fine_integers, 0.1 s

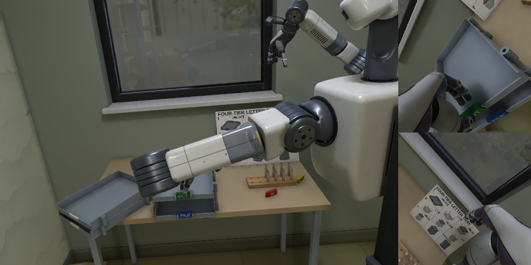R 608 -47 553, 0 0 -100, 100 0 0, 96, tips 15 -12 123, 21 106 124, 4 106 125, -13 107 122, -28 104 102. L 478 427 133, 11 25 -96, -97 23 -5, 24, tips 15 -26 124, 24 -66 126, 6 -65 125, -10 -41 60, -22 -40 54. Base. Camera -529 611 761, 90 -24 -36, -28 -96 -8
60850,-4656,55304,-22213,-22213,9,9600,1497,-1196,12309,2111,10564,12424,396,10619,12531,-1254,10667,12163,-2814,10435,10223,47801,42677,13299,-18037,22567,1839,2417,1489,-2619,12420,2398,-6564,12559,560,-6507,12500,-1003,-4103,5987,-2194,-3989,5401,0,0,0

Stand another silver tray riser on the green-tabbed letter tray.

60836,-4695,55312,-22214,-22211,3,9600,1493,-1193,12310,2113,10562,12425,393,10618,12531,-1256,10666,12164,-2815,10434,10224,48496,40113,17029,-19385,21844,1833,2346,1491,-2756,12418,2404,-6555,12570,657,-6618,12509,-999,-4091,6469,-2076,-3962,5936,-3,0,2
